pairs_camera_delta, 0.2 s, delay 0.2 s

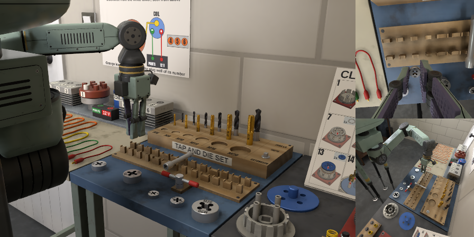R -117 29 977, 0 96 29, 73 20 -65, 18. Base. Camera 416, 1 -95 -30

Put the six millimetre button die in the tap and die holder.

position x=+35 y=-23 z=+80 rotation rx=+0.4 ry=-1.9 rz=-0.5 grip=-9 | base forward=+0 left=+0 turn_left=+0.0
